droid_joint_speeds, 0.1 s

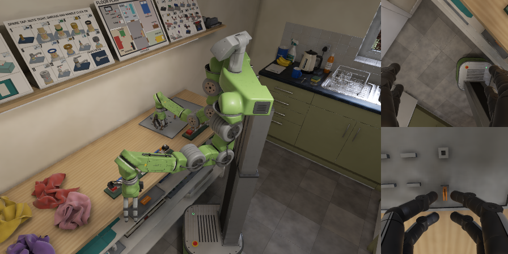R joints 36 -6 40 69 132 131 -49, 419 -439 907, 0 0 -100, -83 56 0, 18, tips 18 -17 147, 18 17 147, -18 17 146, -18 -17 146. L joints 29 2 93 24 75 -165 136, 480 422 1146, 0 0 -100, 0 -100 0, 126, tips 18 74 147, 18 -74 147, -18 -74 147, -18 74 147. Torso joints 818. Base. Camera 311 1092 2068, -6 -80 -60, -100 4 5

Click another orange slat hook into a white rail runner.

[0.01, 0.02, -0.01, -0.04, 0.00, 0.00, -0.01, 0.86, 0.000, 0.000, 0.000, 0.000, 0.000, 0.000, 0.000, 0.000, 0.000, 0.000, 0.000, 0.000, 0.00, 0.00, 0.00, 0.00, 0.00, 0.00, 0.00, 0.00, 0.000, 0.000, 0.000, 0.000, 0.000, 0.000, 0.000, 0.000, 0.000, 0.000, 0.000, 0.000, 0.000, 0.000, 0.000, 0.00]
